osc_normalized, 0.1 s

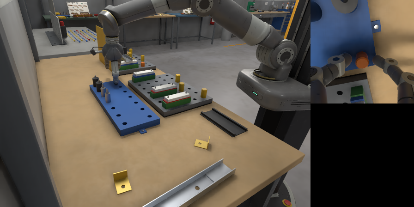R 756 -181 915, 0 -5 -100, 14 -99 5, 39, tips 0 -32 176, 30 125 157, 0 30 178, -30 122 159. Base. Camera 677 758 1282, -12 -87 -48, -99 12 3

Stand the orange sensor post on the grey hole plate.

[0.000, 0.000, 0.000, 0.000, 0.000, 0.000, 0.54, 0.000, 0.028, 0.000, 0.000, 0.000, 0.000, 0.000, -0.028, 0.000, 0.000, 0.000, 0.000, 0.000, 0.000, 0.000]
